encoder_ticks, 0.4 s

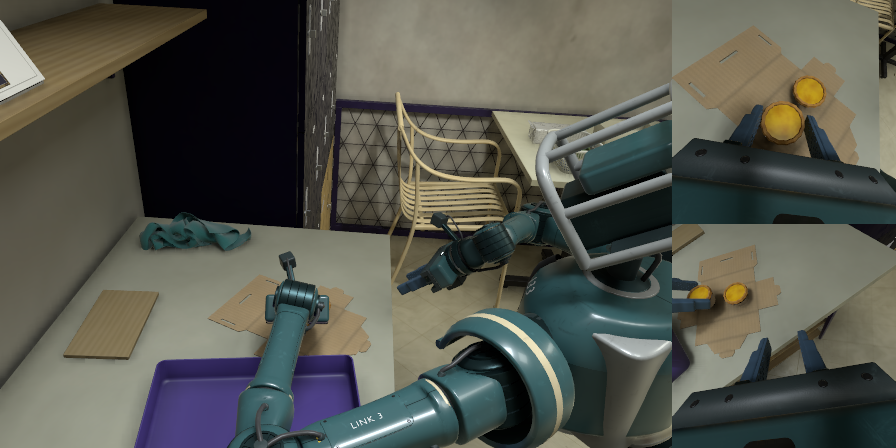R joints 77 18 -75 130 -138 99 75, 397 34 83, 65 30 -70, 42 -91 0, 38. L joints 65 80 -65 125 -101 49 12, 468 257 48, 58 -40 -71, -57 -83 0, 58. Torso joints 252. Base. Camera -232 721 735, 69 -53 -49, -59 -80 4
2925,2248,1198,3530,473,3173,2904,38,2787,2962,1309,3467,894,2603,2185,58,252,0,0,2048

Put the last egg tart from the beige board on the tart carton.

2925,2248,1198,3530,473,3173,2904,38,2764,2961,1297,3462,872,2576,2185,56,252,0,0,2048
